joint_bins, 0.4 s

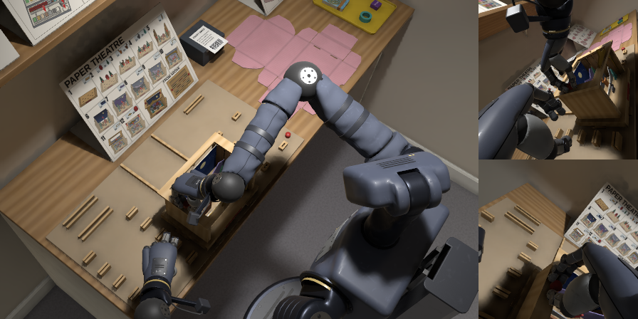R joints 110 1 -103 102 68 -79 105, 480 111 999, 2 4 -100, 100 1 2, 12, tips 15 32 124, 24 57 125, 5 61 124, -10 43 56, -22 42 51. L joints 122 97 -125 130 119 -33 -38, 418 243 1013, 26 -36 -90, -53 72 -44, 31, tips 15 -23 124, 24 -70 125, 6 -69 125, -10 -40 66, -21 -39 60. Torso joints 663. Base. Camera 83 539 2194, 27 -45 -85, -80 -60 7

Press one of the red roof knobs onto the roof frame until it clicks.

128 128 128 128 128 128 128 84 128 121 129 128 136 129 129 134 129 128 127 131 127 128 130 128 128 128 128 128 128 128 84 128 128 128 128 128 128 128 128 128 128 128 128 128 128 128 128 128 128 128
